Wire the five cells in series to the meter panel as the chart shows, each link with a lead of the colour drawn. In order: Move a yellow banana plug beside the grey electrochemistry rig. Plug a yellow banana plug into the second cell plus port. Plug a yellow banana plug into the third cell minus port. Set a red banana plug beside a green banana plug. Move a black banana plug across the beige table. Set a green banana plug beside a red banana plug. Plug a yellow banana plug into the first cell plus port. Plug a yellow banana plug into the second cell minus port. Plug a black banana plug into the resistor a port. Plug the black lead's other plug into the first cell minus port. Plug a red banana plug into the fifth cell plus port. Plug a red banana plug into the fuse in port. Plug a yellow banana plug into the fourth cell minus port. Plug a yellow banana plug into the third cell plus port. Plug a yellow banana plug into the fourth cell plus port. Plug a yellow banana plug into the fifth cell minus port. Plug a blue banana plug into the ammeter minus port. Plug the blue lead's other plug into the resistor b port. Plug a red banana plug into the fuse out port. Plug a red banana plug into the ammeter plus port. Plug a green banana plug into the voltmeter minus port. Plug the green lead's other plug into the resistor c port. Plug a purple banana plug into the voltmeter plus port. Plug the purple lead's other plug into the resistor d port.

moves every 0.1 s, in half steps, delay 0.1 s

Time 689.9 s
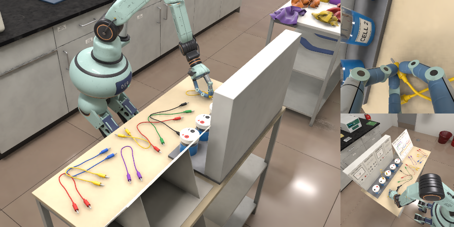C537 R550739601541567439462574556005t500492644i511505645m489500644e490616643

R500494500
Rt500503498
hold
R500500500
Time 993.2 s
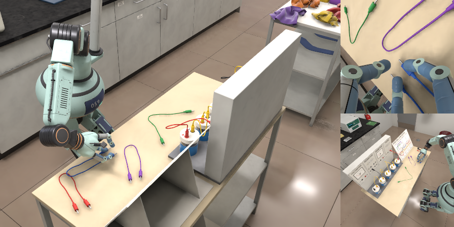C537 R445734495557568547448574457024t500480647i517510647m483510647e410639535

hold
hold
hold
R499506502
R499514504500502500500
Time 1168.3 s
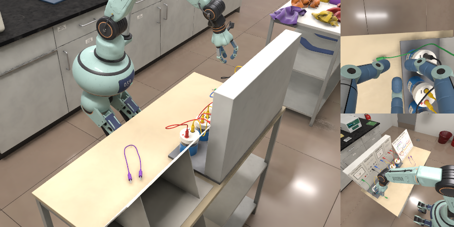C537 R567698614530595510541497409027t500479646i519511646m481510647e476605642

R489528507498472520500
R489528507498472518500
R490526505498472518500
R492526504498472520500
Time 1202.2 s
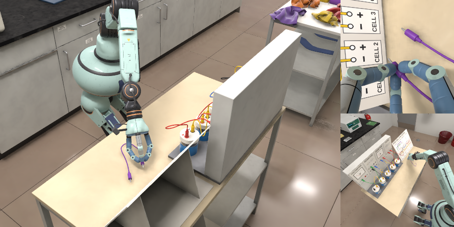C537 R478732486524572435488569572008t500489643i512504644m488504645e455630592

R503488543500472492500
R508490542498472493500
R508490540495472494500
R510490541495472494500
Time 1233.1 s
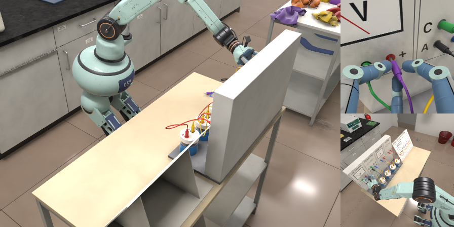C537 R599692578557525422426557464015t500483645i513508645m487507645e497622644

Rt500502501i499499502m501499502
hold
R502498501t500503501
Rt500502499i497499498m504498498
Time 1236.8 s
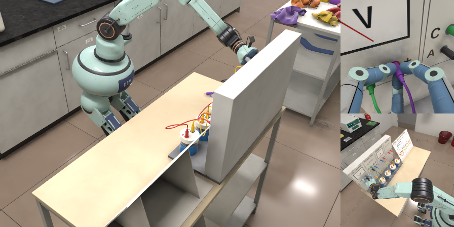C537 R603691576557525422426556464007t500490645i510507646m490507646e499625643

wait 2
R507502492
R504502493
R502502494
R501502496
R501502496
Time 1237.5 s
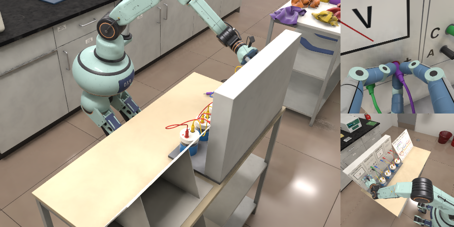C537 R603691576557525422426557464007t500489645i510506646m490506646e499624643

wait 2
R501502498
hold
R498502499
hold
R498500499
hold
R497502501
hold
R498500499
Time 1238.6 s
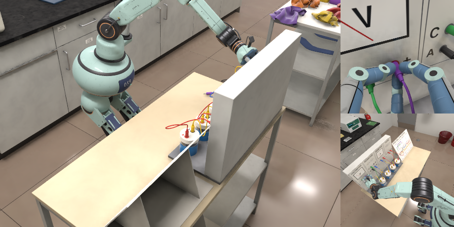C537 R602692576557525422426557464008t500488645i511505646m490506646e499624643

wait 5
Rt500516490i478488484m523487484
Rt500507495i488494492m512493492
Rt500497500i501501499m499500499
Rt500493501i505504501m494504501
Rt500493502i506504501m494504501
Ri505504501m494504501
Rt500498501i502502501m497502501
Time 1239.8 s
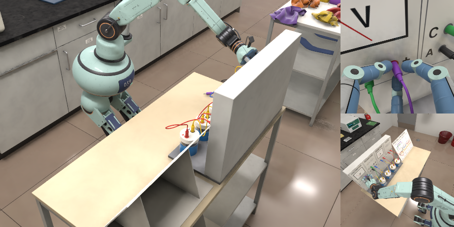C537 R602692576557525422426557464021t500481647i516509646m484509647e499624643

Rt500501500
Ri499500500
Ri499499500
Rm501500500
Rt500496500i503501500m498501500
R499502502
R497500503t500497500
R494500505m499501499
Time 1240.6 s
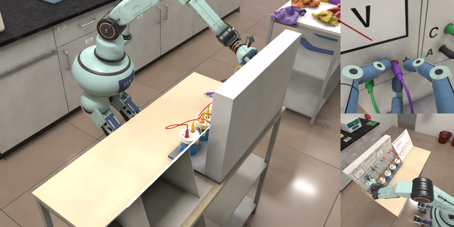C537 R602692576557525422426557464026t500479647i518510647m482511647e499624643

R494496506
R491492510502498501500
R485478521m499500500
R476464537504496499500
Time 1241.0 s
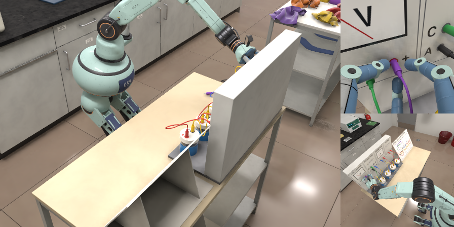C537 R600690578557526422426557464028t500478647i519511647m481511646e496621644

R470456543509500492500
R469456540515508484500
R478470529515510486500
R491486514509506492500
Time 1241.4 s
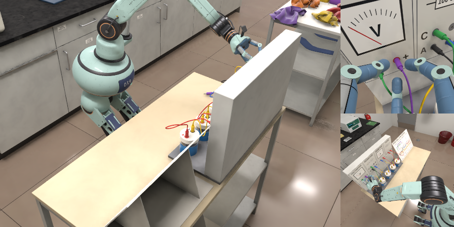C537 R594681587558527423430565470028t500478647i519511647m481511646e489612649

hold
R500500500
hold
R494496505504504495500t500501500i499500500m501500501
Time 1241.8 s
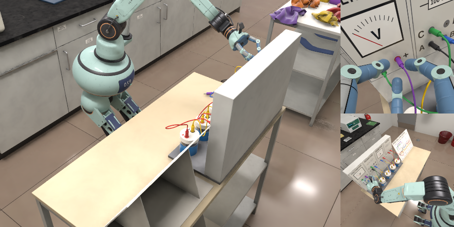C537 R594681588557528423431567473028t500478647i519511647m481511646e488612649

R486490510512512489500
R481486515518516483500
R478486516520518481500
R476486516521520479500
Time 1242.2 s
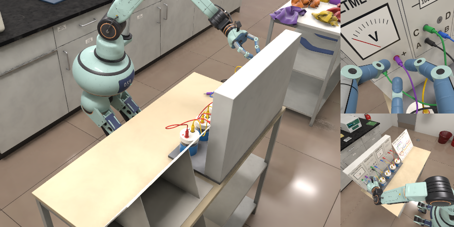C537 R590679590553530421436575485026t500479647i518511647m481511647e486610651

R476488518521520479500
R474488517520518481500
R472488516520520481500
R474492515520520481500
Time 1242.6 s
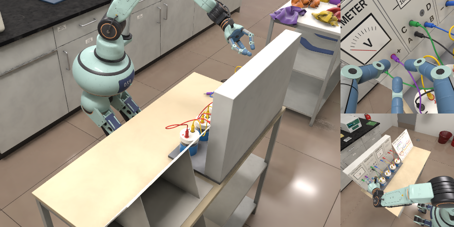C537 R585676594547535419447585506026t500479647i518511647m482511647e482607653

R474492515520520481500
R474494515519520481500
R474494515519522481500
R472498514520522483500
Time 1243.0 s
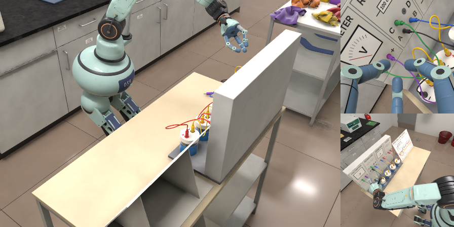C537 R579675597540540418463589525026t500479647i518511647m482511647e479604655

R471502512520522483500
R472504510520522483500
R472504510520522483500
R471508512519524485500
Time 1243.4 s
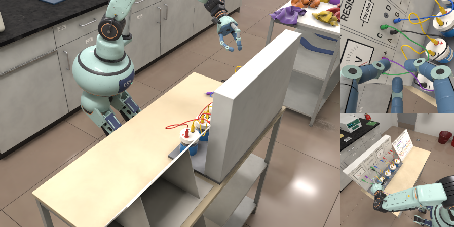C537 R572675600533548418481588544026t500479647i518511647m482511647e476602655

R471510512519524487500
R474512511519524487500
R474512509519526487500
R475512507519526487500
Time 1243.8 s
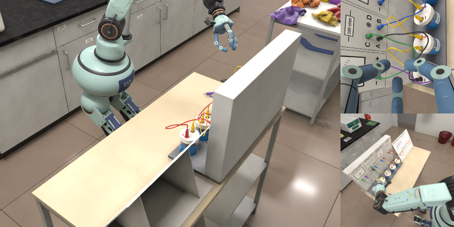C537 R566678602524556421499582557026t500479647i518511647m482511647e474601656

R475514505519526487500
R475516505518526489500
R477516506518528491500
R477516506516528488500
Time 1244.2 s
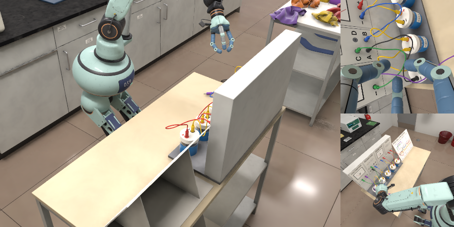C537 R560681604515564425519573566026t500479647i518511647m482511647e474601655

R480516504516528488500
R482516503516528488500
R486518504516528490500
R486520506514530490500
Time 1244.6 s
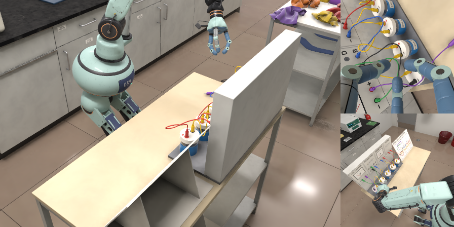C537 R556685605506572431539562568026t500479647i518511647m482511647e475602655

R486520504513530492500
R486522504515530492500
R489524503515530492500
R489526503513530493500
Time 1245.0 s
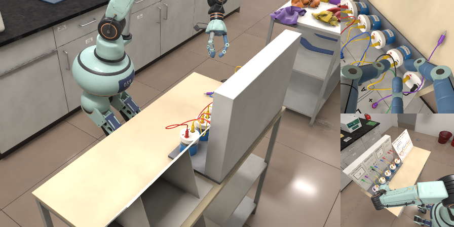C537 R553690606496579439558552563026t500479647i518511647m482511647e477603653

R486528504513532493500
R486530504514532494500
R489528503514530496500
R489530501512532495500
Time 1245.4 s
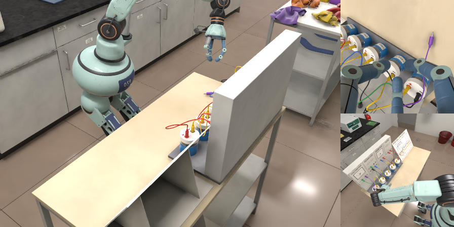C537 R550696607487585449574543552026t500479647i518511647m482511647e481606651

R494530500512532495500
R496530501512532495500
R496530499512532495500
R496530499511532497500
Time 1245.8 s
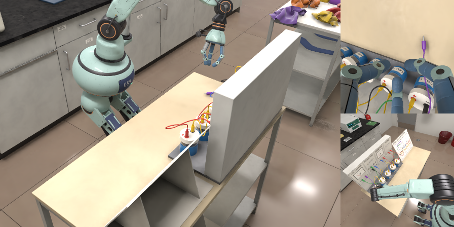C537 R548703608479589460586536536026t500479647i518511647m482511647e485610649

R496528499511532497500
R496528499511532497500
R495526496509532497500
R497526497509532497500
